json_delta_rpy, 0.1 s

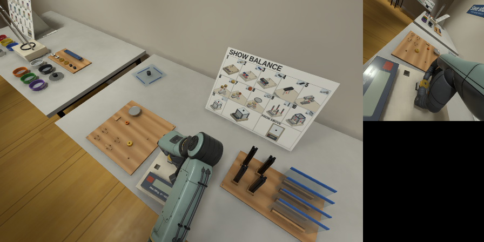R 476 335 51, 0 4 -100, -10 99 4, 12, tips 24 34 128, 24 77 130, 8 53 87, -13 50 78. Base. Camera 347 68 661, 34 50 -79, 80 -60 -3

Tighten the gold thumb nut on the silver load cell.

{"arm": {"grip": 0.13, "thumb": {"thumb_x": -5.6, "thumb_y": 1.0, "thumb_z": -0.3}, "index": {"index_x": 5.1, "index_y": -0.9, "index_z": 0.0}}}
